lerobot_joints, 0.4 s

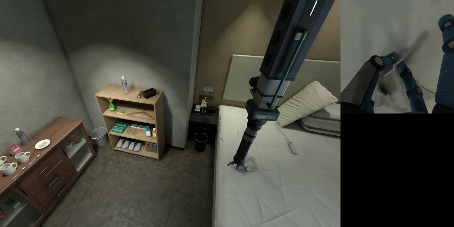R joints 29 -24 91 1 -66 -13, 104 -60 30, 0 -1 -100, 96 -28 0, 0, tips 0 -7 149, 90 0 145, -3 8 148, -101 0 140. Torso joints 474. Base. Camera -1009 505 1529, 79 13 -60, 16 -99 0
{"j1.pos": 28.8, "j2.pos": -24.5, "j3.pos": 90.7, "j4.pos": 0.9, "j5.pos": -66.1, "j6.pos": -13.5, "grip.pos": 0, "thumb_x.pos": 0.0, "thumb_y.pos": -7.0, "thumb_z.pos": 148.9, "index_x.pos": 89.6, "index_y.pos": -0.1, "index_z.pos": 145.1, "middle_x.pos": -2.7, "middle_y.pos": 8.0, "middle_z.pos": 147.8, "ring_x.pos": -100.5, "ring_y.pos": -0.1, "ring_z.pos": 140.4, "t1.pos": 474.2, "forward.pos": 0.0, "left.pos": 0.0, "turn_left.pos": 0.0}

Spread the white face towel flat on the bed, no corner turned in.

{"j1.pos": 4.5, "j2.pos": -21.9, "j3.pos": 88.8, "j4.pos": -0.7, "j5.pos": -66.5, "j6.pos": 17.8, "grip.pos": 0, "thumb_x.pos": 0.0, "thumb_y.pos": 25.8, "thumb_z.pos": 124.8, "index_x.pos": 90.2, "index_y.pos": -0.1, "index_z.pos": 145.3, "middle_x.pos": 0.0, "middle_y.pos": -33.1, "middle_z.pos": 112.9, "ring_x.pos": -101.5, "ring_y.pos": -0.1, "ring_z.pos": 139.3, "t1.pos": 474.2, "forward.pos": 0.0, "left.pos": 0.0, "turn_left.pos": 0.0}
